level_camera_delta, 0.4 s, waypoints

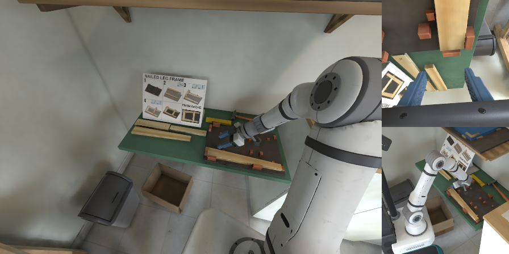R 152 572 432, -65 74 16, -24 0 -97, 58. Base. Head 29 47. Camera 1508, 0 73 68, 100 0 0

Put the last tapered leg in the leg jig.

R345475560501498504500 B500500500 E501500
